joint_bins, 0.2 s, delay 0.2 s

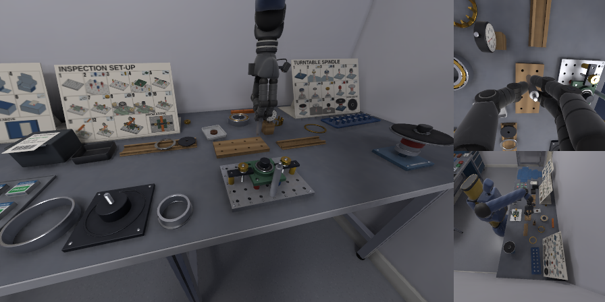R joints 149 27 -126 107 -74 52 -30, 644 -149 127, -8 0 -100, -98 -16 8, 1, tips 0 -13 176, 15 10 177, -15 12 178. Torso joints 282. Base. Head -3 34. Camera 143 -8 316, 83 -4 -56, -5 -100 0

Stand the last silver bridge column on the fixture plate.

129 132 135 138 129 128 138 0 128 128 128 128 128 128 128 128 128 128 128 128 128 128 128
